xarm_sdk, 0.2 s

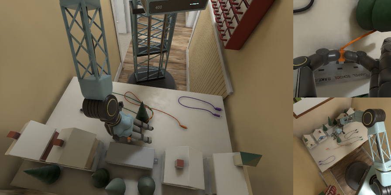R 707 -335 25, 8 24 -97, 28 93 25, 6, tips 0 -16 158, 30 102 174, 0 14 160, -30 95 176. Base. Camera 923 -321 676, -52 15 -84, 24 97 2
arm.set_servo_cartesian([707.4, -334.8, 25.2, 165.4, 0.7, 163.2])
arm.set_gripper_position(35)
arm.move_thumb(0.0, -15.9, 157.6)
arm.move_index(30.3, 101.8, 174.0)
arm.move_middle(0.0, 13.7, 160.5)
arm.move_ring(-30.3, 95.1, 176.1)
base.move(0.0, 0.0, 0.0)

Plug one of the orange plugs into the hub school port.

arm.set_servo_cartesian([711.2, -335.2, 24.7, 174.6, 0.5, 163.0])
arm.set_gripper_position(0)
arm.move_thumb(0.0, -5.3, 151.2)
arm.move_index(30.3, 108.2, 169.7)
arm.move_middle(0.0, -4.6, 148.6)
arm.move_ring(-30.3, 95.1, 176.0)
base.move(0.1, 0.0, 0.0)
